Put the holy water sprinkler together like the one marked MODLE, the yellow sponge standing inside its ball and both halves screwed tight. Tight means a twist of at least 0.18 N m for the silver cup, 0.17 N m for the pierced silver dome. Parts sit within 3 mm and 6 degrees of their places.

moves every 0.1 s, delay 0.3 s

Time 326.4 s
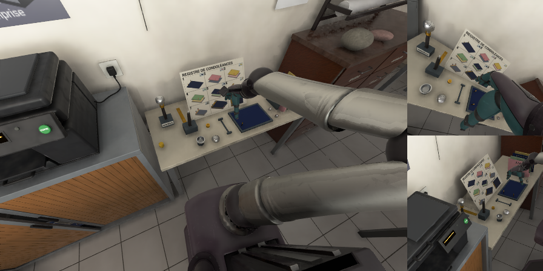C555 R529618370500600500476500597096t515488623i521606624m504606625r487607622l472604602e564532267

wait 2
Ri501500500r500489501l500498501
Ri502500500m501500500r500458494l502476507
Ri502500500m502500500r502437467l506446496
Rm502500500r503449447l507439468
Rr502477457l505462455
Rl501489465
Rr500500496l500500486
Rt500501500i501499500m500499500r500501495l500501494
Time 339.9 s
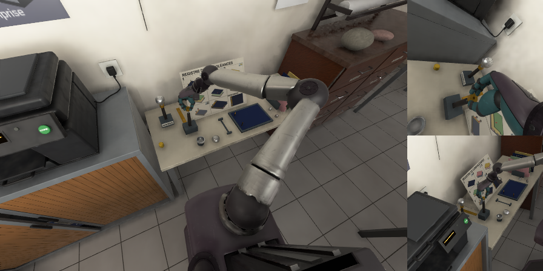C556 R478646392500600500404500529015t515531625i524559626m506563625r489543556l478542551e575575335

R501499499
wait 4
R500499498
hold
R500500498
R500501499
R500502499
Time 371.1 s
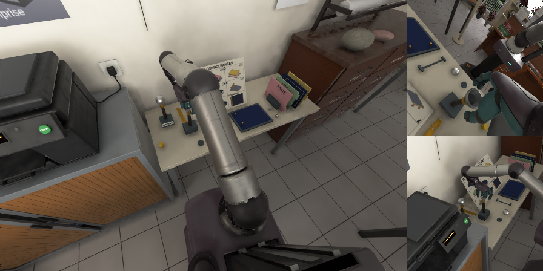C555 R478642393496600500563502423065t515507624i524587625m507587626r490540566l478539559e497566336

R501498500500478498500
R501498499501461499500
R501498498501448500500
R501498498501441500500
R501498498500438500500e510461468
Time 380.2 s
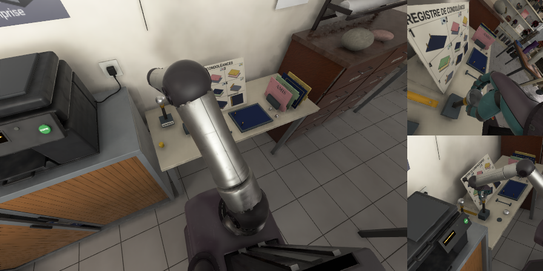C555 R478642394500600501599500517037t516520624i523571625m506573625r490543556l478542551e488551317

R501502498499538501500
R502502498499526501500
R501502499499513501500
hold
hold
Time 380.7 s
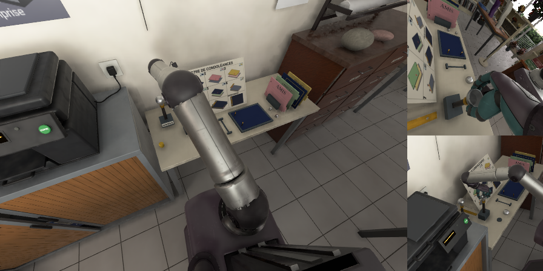C555 R478642393500600501591500458037t515520624i523571625m506573625r490543556l478542551e486562327

hold
R501499499500500500500
hold
hold
hold
Rt500510498i500496499m500495499
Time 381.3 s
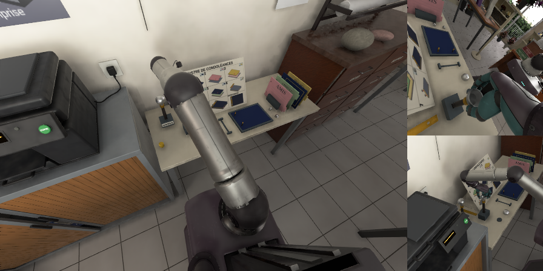C555 R478642393501600500588500452037t515520624i523571625m506573625r490543556l478542551e486563327

Rt500502500i500499500m500499500
Rt500498500i500502500m500502500
Rt500496500i500504500m500504500
Rt500493500i500509500m500508500r500499501l500499501
Rt500489500i500513500m500510500r500500503
Rt500493500i500510500r500499504l501498505
Ri500505500r500499503l501499504
Rr500497504l501498504
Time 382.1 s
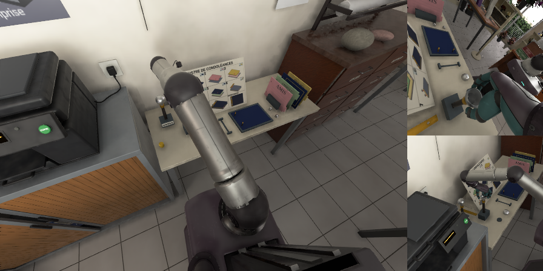C555 R478642393500600500588500452054t515512624i524581625m506582625r490542557l478541552e486563327

Rr500498504l500500504
hold
Rr500500502l500500503
Rr500500502
hold
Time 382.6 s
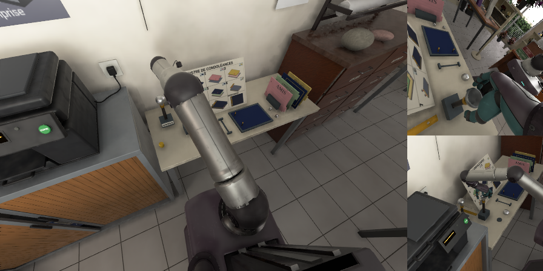C555 R478642393500600500588500452062t515508624i524586625m506586625r490540564l478539558e486563327

hold
hold
hold
R502499500
R503499500500500501500
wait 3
R500501499500489500500
R500501500500477500500
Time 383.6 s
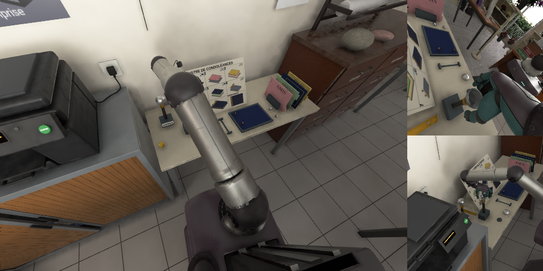C555 R478642393500600500588500452062t515508624i524586625m506586625r490540566l478539560e486562327

R500501499500460500500
R501499500500449500500
R500498499500441500500
R500498500501438500500
R500498499501437500500e526463469
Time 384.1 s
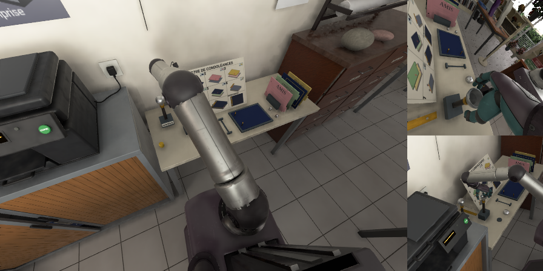C555 R478643393499600500598501482062t515508624i524586625m506586625r490540566l478539560e486555320

R500499499501437500500
R500499499501438500500
R500499499501438500500
R500498498501438500500
R501498497500439500500
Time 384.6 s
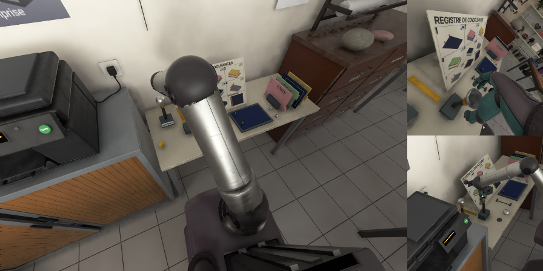C555 R478642394500600499572501569062t515508624i524586625m506586625r490540566l478539560e497540308

R501498497500445501500
R501498499501452501500
R501498500501457501500
R501498500501459501500e567511526
R501498500500459501500
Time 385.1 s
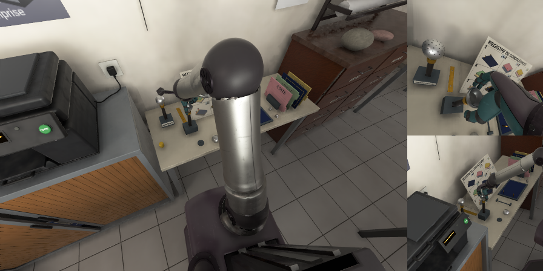C555 R478642394501600499490501599062t515508624i524586625m506586625r490540566l478539560e517534307

R501497500500458502500e578532533
R502497499500452502500
R503496499500446502500
R503496500500441502500
R503496501500438502500
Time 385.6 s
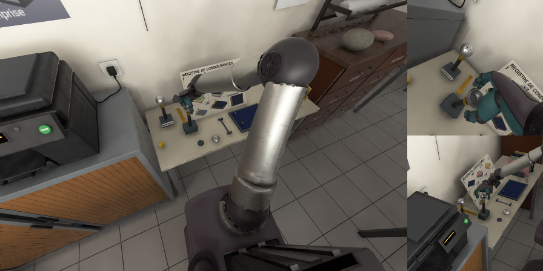C555 R477642394502600500432501573062t515508624i524586625m506586625r490540566l478539560e548544320

R503498500499437501500
R503499499499438501500
R502499498499447501500
R501499498499459501500
R501499498499475500500
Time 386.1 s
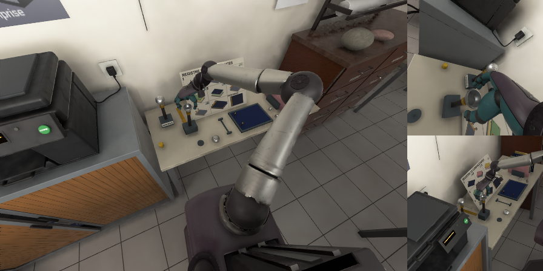C556 R478645393501600501401501488062t515508624i524586625m506586625r490540566l478539560e566577340

hold
hold
hold
hold
hold
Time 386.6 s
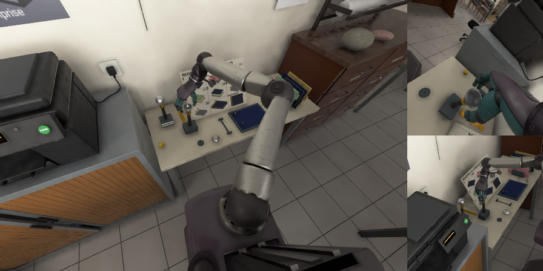C556 R478644392499600501417500444062t515508624i524586625m506586625r490540566l478539560e560585346

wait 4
R500498500t500506500i500495500m500495500
R500497500
Ri500495500m500495500
Rt500504500i500495500m500495500
Rt500504500i500495500m500495500
Rt500504500i500495500m500495500
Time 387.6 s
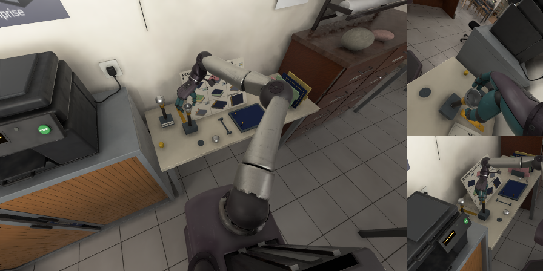C556 R478644392500600500417500444052t515513624i524581625m506581625r490540566l478539560e559584346

Rt500504500i500495500m500495500
Rt500499500i500495500m500495500
Rt500503500i500499500m500499500
Rt501510499i500498500m500497499r500501499l501501498
Rt501518497i499495499m500495498r500500497
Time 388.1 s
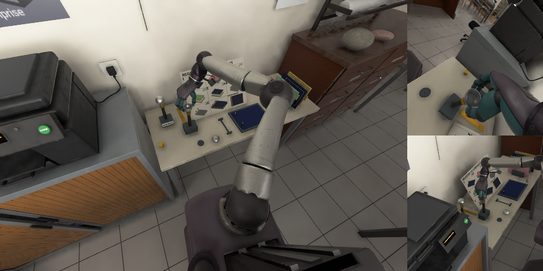C556 R478644392500600500417500444044t515516624i524574625m506574626r490540566l478539560e559584347

Rt501518497i499493499m500493498l501501497
Rt501518497i499490498m500490497r500500497
Rr500500497l501500498
Rl500500498
Rr500500497l500500498
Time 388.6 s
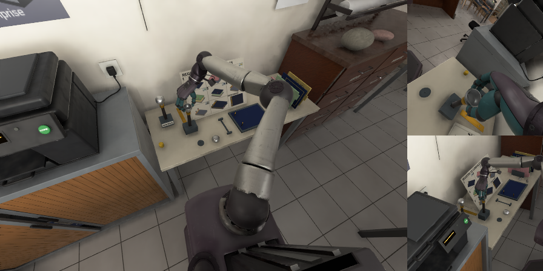C556 R478644392500600500417500444040t515518624i524574625m506575625r490540562l479540556e559584346

hold
R500499499500502500500r500501497l500501498
R500499498500513500500e511497494
R500499498500526500500
R500499498500536500500r500501498l500501498
R500498499500540500500
R499498499500540501500
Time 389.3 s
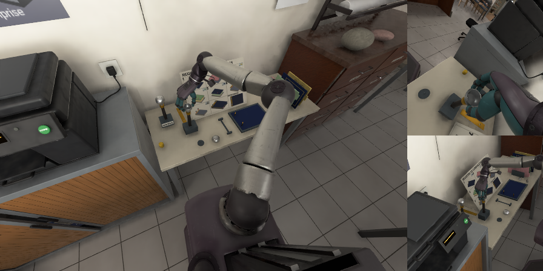C555 R477641393500600500409500458040t515518624i524573625m506574625r490541558l478541553e560579343

R499498500500540501500r499502499
R499498499500540501500
R499498499501540500500
R499499499501540500500
R499499499501540500500
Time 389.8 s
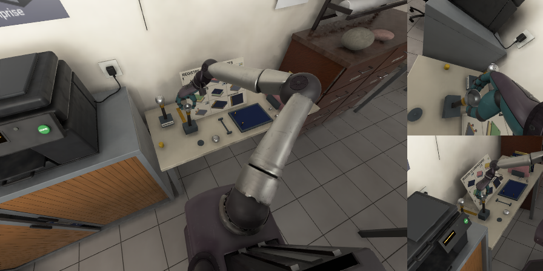C556 R478644392500600500401500515041t515518624i524573625m506574625r490543556l478542551e568567334

R500499499500540500500
R500499499500540500500
R500499500500539500500
R501499500501537500500e431470469
R501499500501535500500
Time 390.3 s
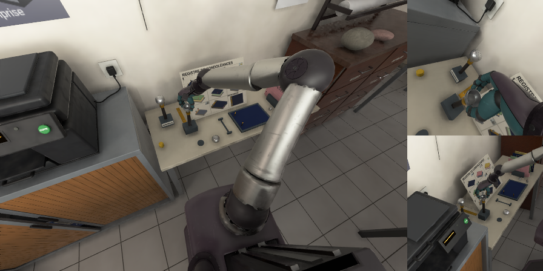C556 R478644392500600499428501569040t514518624i524573625m506574625r490543556l478542551e550546320

R501499500501534500500
R501499500500535499500t503518496m500491498
R501498500500537499500
R502498501500539499500
R502498501501540499500
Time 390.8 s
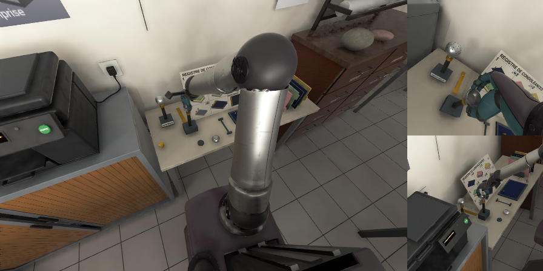C555 R477641394499600499478500597040t514518624i524573625m506574625r490543556l478542551e518533306

R502498500501540499500e462510495
R501498500500540498500
R501498500500540499500
R501499500500540499500
R501498500500540499500
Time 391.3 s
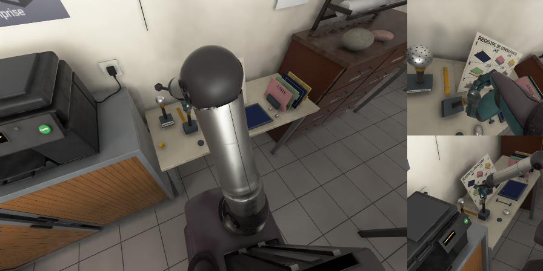C555 R478641394499600500537501593040t515518624i524573625m506574625r490543556l478542551e499536301

R501498499499541499500
R501498499499541499500
R501498498499540499500
R501498499499540499500
R501498499499540500500
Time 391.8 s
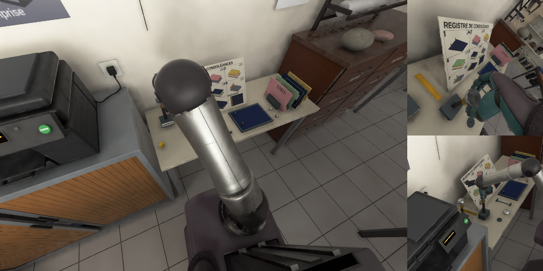C555 R478641394499600500584501554040t515518624i524573625m506574625r490543556l478542551e487544306

R501499499499540500500
R501499498499540500500
R501499498499540500500
R501499498499540500500
R501499498499535500500
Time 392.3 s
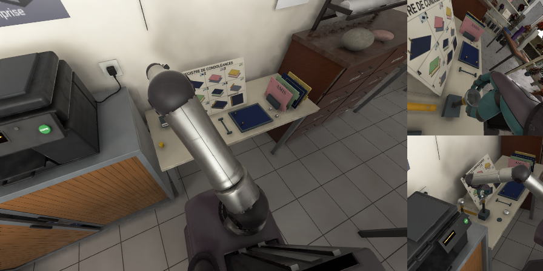C555 R478640393499600501600501496040t515518624i524573625m506574625r490543556l478542551e481555315

R501499498499522500500
hold
hold
hold
Rt501515497i499493498m500492498
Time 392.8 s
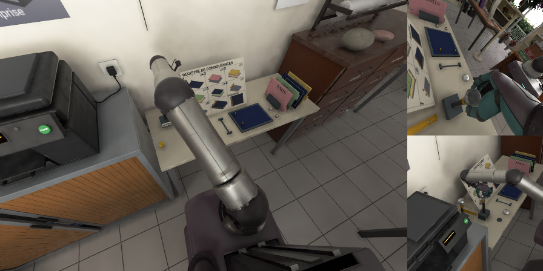C555 R478640393500600500588500453040t516518624i524573625m506574625r490543556l478542551e480564323

Rt500506499i499497499m500497499
Rt500499500i500501500m500501500
Rt500497500i500503500m500503500
Rt500496500i500505500m500505500
Rt500490500i500512500m500511500r500498504l501498502
Rt500492500i500509500m500509500r500499504l501498503
Rt500495500m500505500r500498507l501498506
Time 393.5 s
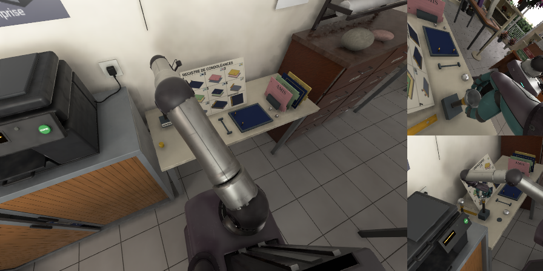C555 R478640393500600500588500453047t516515624i524577625m506577625r490543556l478542551e480564324

Rr500500504
Rr500500503
Rt500501500r500500502l500500502
Rr500500502
Rr500500502l500500502
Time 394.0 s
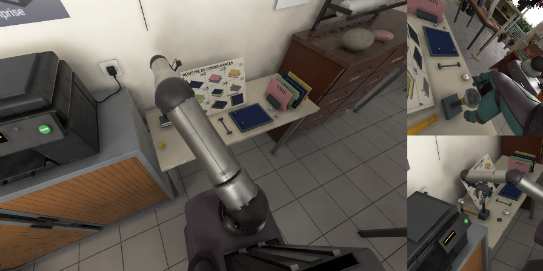C555 R478640393500600500588500453063t515508624i524586625m506586625r490541564l478539558e480564324

hold
Rr500499501
hold
Rr500499501
hold
hold
R502499500
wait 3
R501499499500490500500
R501499500500478500500e501486487
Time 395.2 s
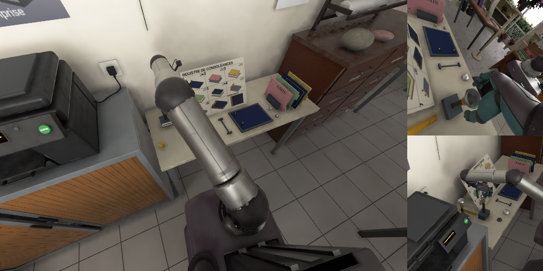C555 R478640393500600500588500453062t515508624i524586625m506586625r490540566l478539560e480564324

R500498500500461500500
R500498500500449500500
R500498500501441500500
R500498499501438500500
R500498499501438500500
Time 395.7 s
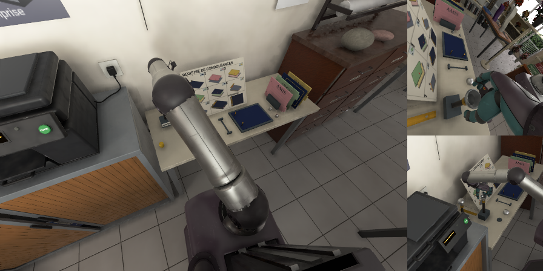C555 R478640394500600500600500491062t515508624i524586625m506586625r490540566l478539560e481556317

R500499499500438500500
R499499499500438500500
R499499499501438500500
R500499498501441500500
R500499497501445501500
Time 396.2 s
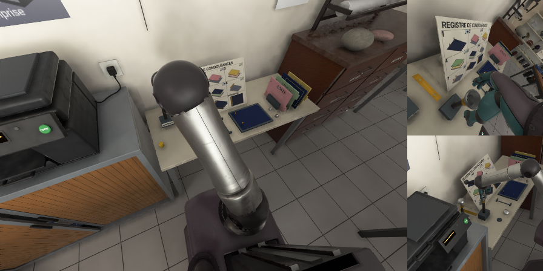C555 R478640394500600499565501576062t515508624i524586625m506586625r490540566l478539560e492540303

R501499498500450501500
R501498499501455501500
R502498499501459501500
R502497499501461501500e562504523
R503498499500461501500e564511526
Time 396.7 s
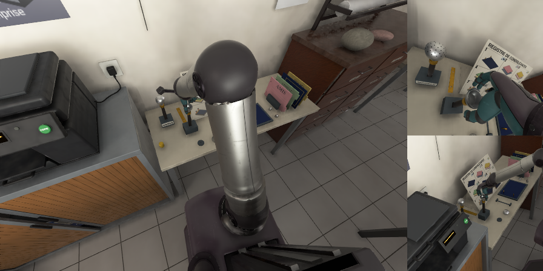C555 R477641394501600499489501599062t515508624i524586625m506586625r490540566l478539560e512533304

R502498500500460501500
R502498499500457501500e573529534
R501497499500450502500
R502497499500444502500
R503497500499440502500
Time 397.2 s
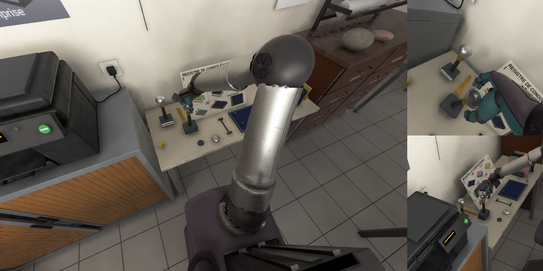C555 R477640394502600500433501574062t515508624i524586625m506586625r490540566l478539560e539539316

R503497500499438502500
R503498499499438501500
R502499499499441501500
R502499499499451501500
R502499499499465501500
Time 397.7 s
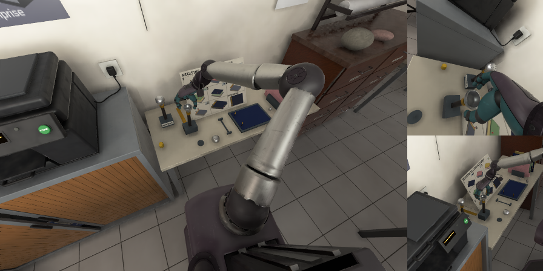C556 R478643392501600501400501491062t515508624i524586625m506586625r490540566l478539560e563567336

R502499499499481500500
hold
hold
hold
Rt500504500i499495500m500496500
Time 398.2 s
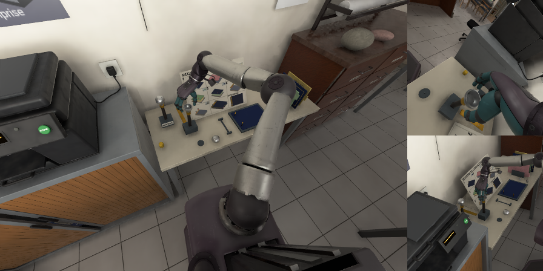C556 R478643392499600501417500445062t515508624i524586625m506586625r490540566l478539560e557578344

Rt500506500i499494500m500495500
Rm500495500
Rt500505500i500495500m500495500
Rt499504500i500495500m500495500
Rt499504500i500495500m500495500
Rt500504500i500496500m500495500
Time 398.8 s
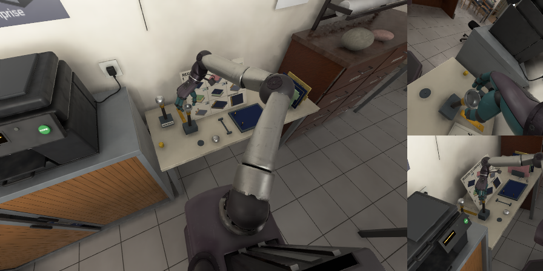C556 R478643392500600500417500445052t516513624i523580625m506581625r490540566l478539560e557578345

Rt500499500i500496500m500500499
Rt500502500i501500500m500499500
Rt501510499i500497500m500496499r500500498l501500499
Rt501519497i499494499m500491498r500500497l501500497
Rt501521496i499491498m500490497
Rt501519496r500500497l501500497
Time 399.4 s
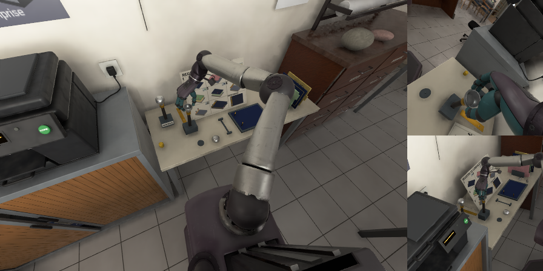C556 R478643392500600500417500445045t515515624i524575625m506576625r490540566l478539560e557578345

Rt502520496i499489498m500489497r500500497l501500497
Rt501512498i499493499m500493499
Rt501508499r500500497l500500498
Rt501510498l500501498
R501503499
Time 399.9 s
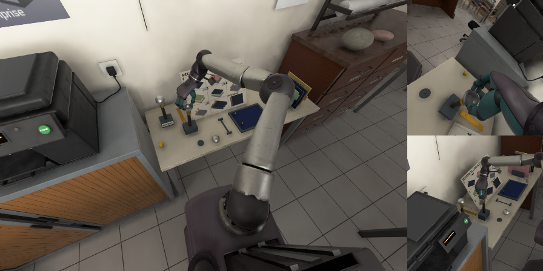C556 R478642392500600500417500445031t515524623i523569624m506572624r490540561l479539555e557578345

Rt501512497i500496499m500493498r500501498
R501502499500511500500t502513497l500501499
R500501499500524500500
R501501499500535500500
R500501499500539500500t502514497i499496500r500501499l500501499
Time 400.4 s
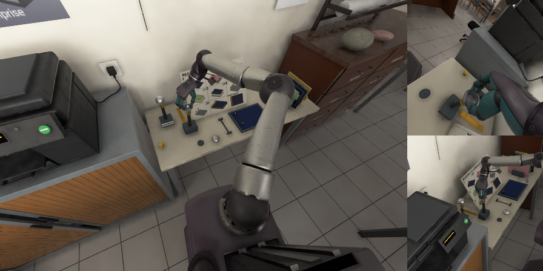C555 R477639393499600500414500449030t515524623i523568624m506572625r490540558l479540553e555574343

R500500499500541500500
R500500499500541500500
R500501499500541500500r500501499l500500499
R501501499500541500500
R501501499500541500500
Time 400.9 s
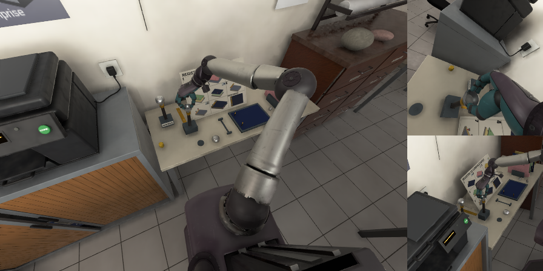C556 R478642392500600500400500501030t515525624i523568625m506572625r490541557l478542551e563565334

R500501499500540499500
R500501500500540499500
R500501499500540499500
R501501499500541499500
R501501499500541499500
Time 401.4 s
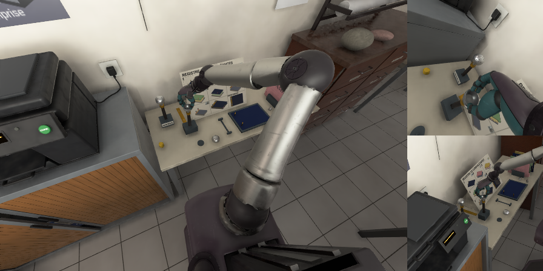C556 R478642393500600500419500559030t515525624i523568625m506572625r490542556l478542551e552547321

R503501499500541499500
R502501499500541499500
R502501499500541499500
R501500499500541499500
R501500499500541499500
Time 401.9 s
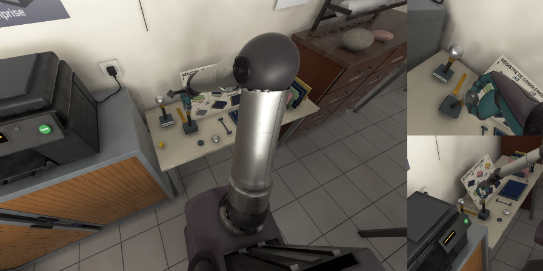C555 R477639394499600500471500596030t515525624i523568624m506572625r490542556l478542551e517533305

R501501500500541499500
R502501500500541499500
R502501499500540499500
R502500499500540499500
R502500499499541499500
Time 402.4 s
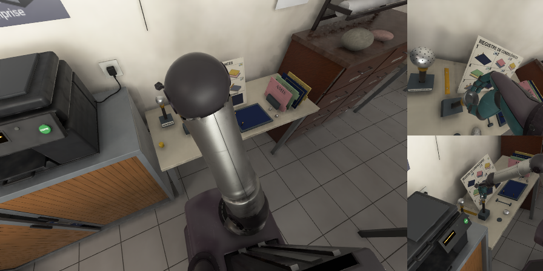C555 R478639394499600500532500595031t515525624i523568625m506572625r490542556l478542551e492537297

R501501499499541499500
R501501499499541499500
R501501499500540500500
R501500499500540500500
R502500499499540500500
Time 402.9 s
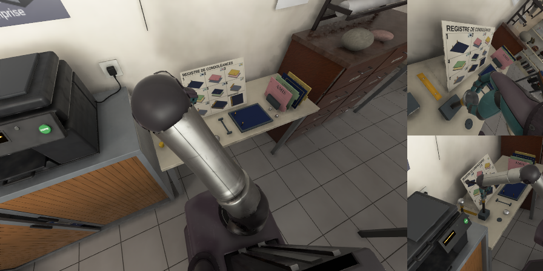C555 R478639394499600500581500559030t515525624i523568625m506572625r490542556l478542551e478547299

R502501499499541500500
R502501498499541500500
R501501498499541500500
R501500498499540500500
R501500499499539501500
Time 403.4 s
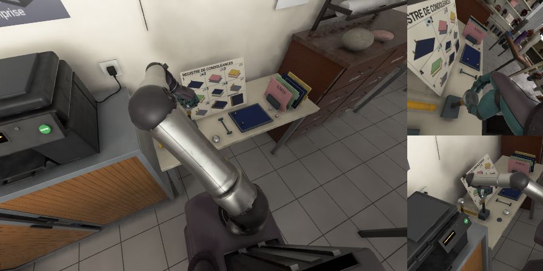C555 R478639394500600501600500501030t515525624i523568625m506573625r490542556l478542551e472559309

R502500499499529501500
hold
hold
hold
R501500499500501500500
